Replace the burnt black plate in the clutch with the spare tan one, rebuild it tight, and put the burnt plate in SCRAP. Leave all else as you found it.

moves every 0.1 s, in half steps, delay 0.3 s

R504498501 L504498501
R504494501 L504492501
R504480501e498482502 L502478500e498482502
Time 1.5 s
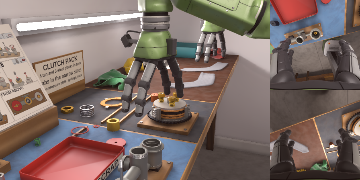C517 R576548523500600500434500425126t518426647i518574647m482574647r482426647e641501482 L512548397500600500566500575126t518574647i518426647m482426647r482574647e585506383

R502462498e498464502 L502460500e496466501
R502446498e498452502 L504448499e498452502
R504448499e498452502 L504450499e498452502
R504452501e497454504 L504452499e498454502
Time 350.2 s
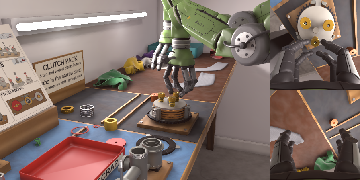C517 R538561545500600500419500442126t518426647i518574646m482574646r482426647e597517498 L539571482500600500429500571028t519522646i518479646m482487643r482513643e573521414

L494500499500456500500t500496500i500504500
L498500498t500494498i500509497m500509497r500491497e500518500
L502498498502496502500t500486494i500522491m500520491r500480491
Lt500479490i500532483m500529484r500471484
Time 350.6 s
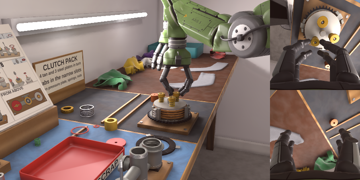C517 R538561545500600500419500442126t518426647i518574646m482574646r482426647e597517498 L537571483501600500400501508022t518519647i518481647m482485646r482515646e572517415

L502498498500500500500t500484493i500525488m500516492r500484492
hold
Li500523490m500514493r500486493
L502498500500504500500t500488495i500518492m500510495r500490495
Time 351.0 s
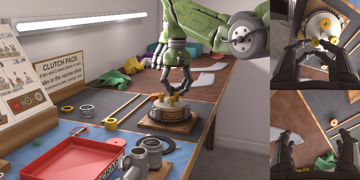C517 R538561545500600500419500442126t518426647i518574646m482574646r482426647e597517498 L536571483500600500400500500018t518517646i518483646m482495642r482505643e572518415

L506498499500536500500t500486494i500521491m500512494r500487494
L512498498500576500500t500483492i500525488m500515491r500484491
L517498494500600500500
L516498490500608500500t500488495i500517493m500509496r500491496
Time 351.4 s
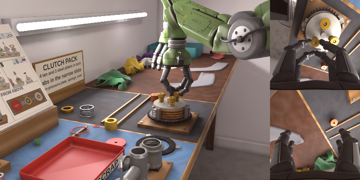C517 R538561545500600500419500442126t518426647i518574646m482574646r482426647e597517498 L536571483500600500400500501018t519518646i518483646m482495643r482506643e572518415

L514498486500608500500i500519492m500510495r500490495
L512498484500608500500t499492497i500513495m500504498r500496498
L508498483500608500500
L507498481500610500500
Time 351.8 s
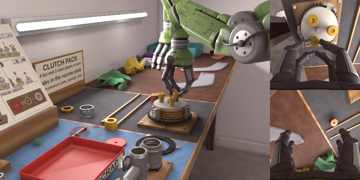C517 R538561545500600500419500442126t518426647i518574646m482574646r482426647e597517498 L539571482500600499420500560018t519517646i518483646m482495643r482505643e573521414

L503498480500608500500
L501500482500606500500
L500500486500580500500t499489496i500515494m500508497r500492497
L503500492500544500500t499486494i500518492m500511495r500489495
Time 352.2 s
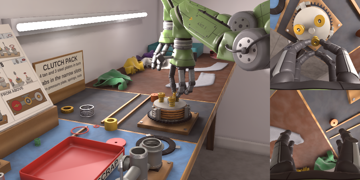C517 R538561545500600500419500442126t518426647i518574646m482574646r482426647e597517498 L541571479500600500486500599019t519518646i518483646m482494643r482506643e574524412

L505500495500518500500t499484493i500521491m500514493r500486493
Lt499482492i500524489m500517491r500483491
Lt499480491i500527487m500519489r500481489
Lt500479490i500529485m500520488r500480488
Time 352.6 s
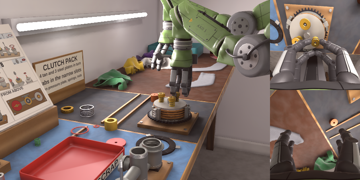C517 R538561545500600500419500442126t518426647i518574646m482574646r482426647e597517498 L540571477499600500540500591018t519518646i518484646m482494643r482506643e575527410

L500498498500500500500
hold
hold
hold
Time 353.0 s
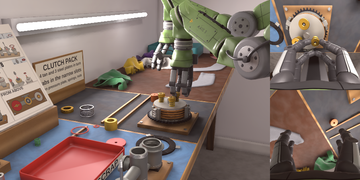C517 R538561545500600500419500442126t518426647i518574646m482574646r482426647e598517498 L540571477499600500543500590017t519517646i518484646m482495643r482505643e575529411

Lt499481491i501527486m500519489r500481489
L503498496t500490496i500514494m500509495r500490495
L503498496500498500500t501500500i500500501m500499500r500501500
Lt500501500i500499500m500498500r500502500
Lt500501500i500499500m500498500r500503500
Lt500501500i500498500m500498500r500502500
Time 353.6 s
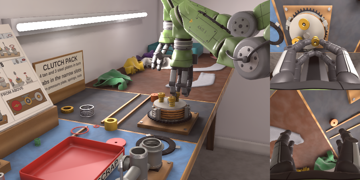C517 R538561545500600500419500442126t518426647i518574646m482574646r482426647e597517498 L540571477499600500543500590018t519518646i518484646m482494643r482505643e575529411

Lt500502500i500497500m500497500r500503500
Lt500507500i500493500m500487502r500513502
Lt499507500i500495500m500486503r500514503
L502498498t499503500r500512502
Lt500499500m500493501r500507501
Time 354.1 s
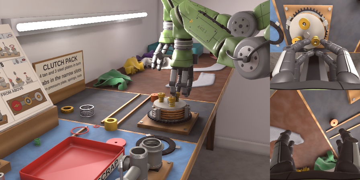C517 R539561545500600500419500442126t518426647i518574646m482574646r482426647e597517498 L540571477500600500543500590025t519521646i518480646m482490643r482510643e575529411

Lt500498500i500499500m500496501r500504501
hold
L500488498
L501470496
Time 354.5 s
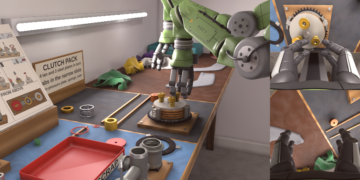C517 R538561545500600500419500442126t518426647i518574646m482574646r482426647e597517498 L540570477500600500543500590034t519525646i518476646m482476646r482524646e575528411

L488462482500482500500t500498499i500503499m500503499r500497499
L471468462500456500500t500491497i500514496m500514496r500486496
L450480438500430500500t500498499i500504499m500504499r500496499
L435492418500408500500t500491498i500513496m500513496r500487496
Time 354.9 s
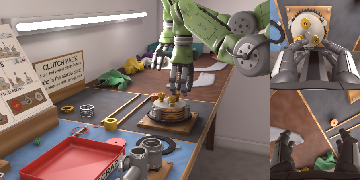C517 R538561545500600500419500442126t518426647i518574646m482574646r482426647e597517498 L540567476499600500542500591034t518525646i518475646m482475646r482525646e575527411

L426498409500396500500t500504502i500494502m500494502r500506502
L425500406498392500500i500493503
L424500408498394500500m500491503
L428500411498396500500t500502501
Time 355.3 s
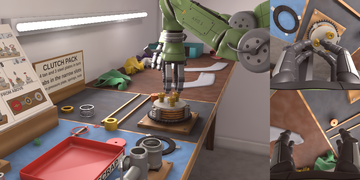C517 R539561545500600500419500442126t518426647i518574646m482574646r482426647e597517498 L529563463500600500488500599015t518517644i518486643m482486643r482514643e575523406

L435504418498406502500
L442508427498416502500
L455524445500436502500
L471542464500458502500
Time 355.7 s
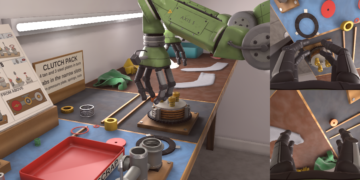C517 R538561545500600500419500442126t518426647i518574646m482574646r482426647e597517498 L513563444501600500423501564030t519523647i518478647m482478646r482522646e574520401

L486546482498478502500
L495538491
L500526498500498502500
L502512498
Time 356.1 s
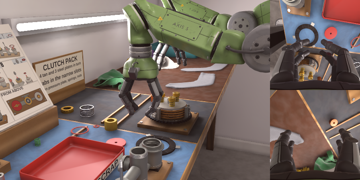C517 R538561544500600500419500442126t518426647i518574646m482574646r482426647e597517498 L505570434501600500404501528030t519523647i518477647m482477647r482522646e572521399

Le498510502
L502500498
hold
hold
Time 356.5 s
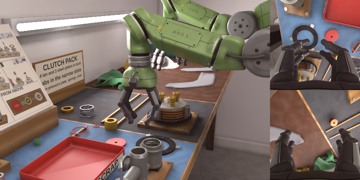C517 R538561545500600500419500442126t518426647i518574646m482574646r482426647e597517498 L505574433500600500403500525030t519523647i518477647m482477647r482522646e572523399

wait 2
L500516500
L502534500
L502550500500498500500
L502554500
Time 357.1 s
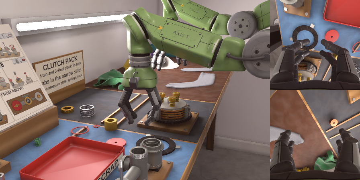C517 R538561545500600500419500442126t518426647i518574646m482574646r482426647e597517498 L505575433500600500403500526030t519523647i518477647m482477647r482522646e572524399

L502552500
L502544500
L502534498
L502524498
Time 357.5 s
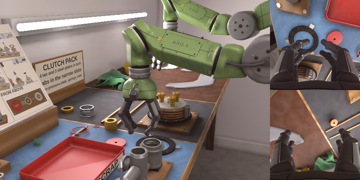C517 R538561545500600500419500442126t518426647i518574646m482574646r482426647e597517498 L505584434501600500403501525030t519523647i518477647m482477647r482522646e573527399

L502512500500498502500
L502504500
hold
hold
